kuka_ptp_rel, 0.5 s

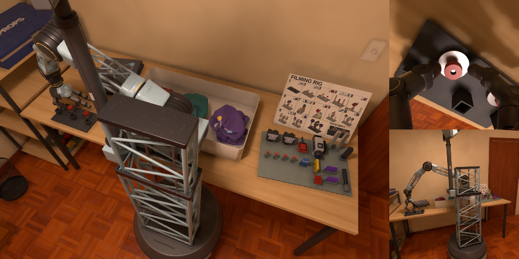R joints -89 61 -15 80 20 41 124, 201 773 47, 0 0 -100, 54 -84 0, 39, tips 0 -32 176, 30 117 164, 0 31 178, -30 117 163. Torso joints 579. Base. Camera -507 -310 1181, 57 22 -79, 36 -93 0

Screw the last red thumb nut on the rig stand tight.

PTP_REL {A1 5.27, A2 -0.70, A3 8.49, A4 -0.42, A5 -11.22, A6 -0.62, A7 -30.48}
GRIP(35.7)
SET_index({index_x 0.0, index_y 3.2, index_z -3.2})
SET_middle({middle_x 0.0, middle_y -2.2, middle_z -0.5})
SET_ring({ring_x 0.0, ring_y 3.1, ring_z -2.8})
